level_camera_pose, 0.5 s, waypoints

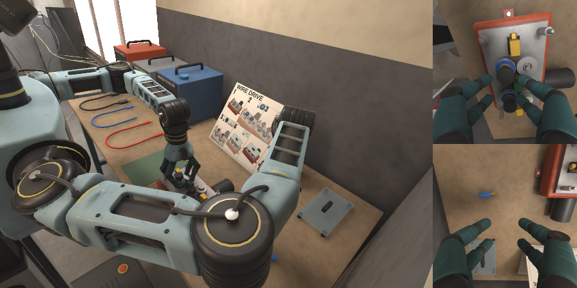R 182 454 414, -1 100 0, -67 -1 74, 40, tips 19 -28 131, 19 28 131, -19 28 131, -19 -28 131. L -81 507 512, 7 99 -11, 85 0 53, 36, tips 19 26 131, 19 -26 131, -19 -26 131, -19 26 131. Base. Camera 1456, 3 58 81, 100 -6 0
R545614353499600500433499574040t500500500i500500500m500500500r500500500 L480627378507599489585500553036t500500500i500500500m500500500r500500500 B500500500

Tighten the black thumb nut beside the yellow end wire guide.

L482627382513599498511500599036
